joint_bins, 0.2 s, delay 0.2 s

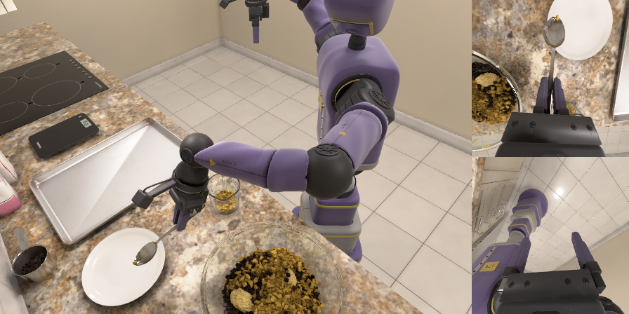R joints 149 74 -112 107 -66 116 -144, 267 -292 295, 0 0 -100, 0 -100 0, 68. L joints 123 64 -122 93 81 -73 -115, 423 340 170, 32 24 -92, 59 -81 0, 9. Torso joints 428. Camera 247 688 697, 9 -71 -70, -100 -6 -7

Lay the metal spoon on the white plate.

128 128 128 128 128 128 128 255 98 105 130 91 118 165 124 0 128
